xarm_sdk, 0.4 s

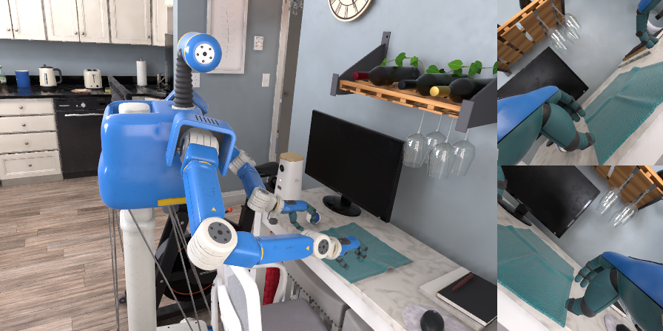R 534 -412 980, 47 11 -88, 86 15 48, 35, tips 15 22 124, 21 72 125, 4 72 125. L 493 -166 981, 53 -1 -85, -85 2 -53, 34, tips 15 -22 125, 21 -72 125, 4 -72 125. Base. Camera -120 -1244 1654, 30 89 -35, 95 -30 6
right.set_servo_cartesian([533.7, -412.4, 980.5, 151.2, -1.3, 100.6])
right.set_gripper_position(306)
right.move_thumb(15.0, 22.2, 124.5)
right.move_index(21.2, 71.6, 125.5)
right.move_middle(4.0, 71.8, 125.4)
left.set_servo_cartesian([492.5, -165.5, 981.3, -148.0, -0.1, -91.1])
left.set_gripper_position(305)
left.move_thumb(14.9, -22.3, 124.5)
left.move_index(21.0, -71.5, 125.3)
left.move_middle(4.0, -71.8, 125.2)
base.move(0.0, 0.0, 0.0)

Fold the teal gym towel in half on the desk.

right.set_servo_cartesian([518.1, -418.4, 941.6, 153.4, -3.4, 103.2])
right.set_gripper_position(309)
right.move_thumb(15.0, 22.3, 124.5)
right.move_index(21.3, 71.5, 125.5)
right.move_middle(4.3, 71.6, 124.9)
left.set_servo_cartesian([469.7, -166.2, 941.2, -149.3, -0.1, -91.1])
left.set_gripper_position(309)
left.move_thumb(14.8, -22.4, 124.6)
left.move_index(21.0, -72.4, 125.1)
base.move(-0.1, 0.1, 0.0)
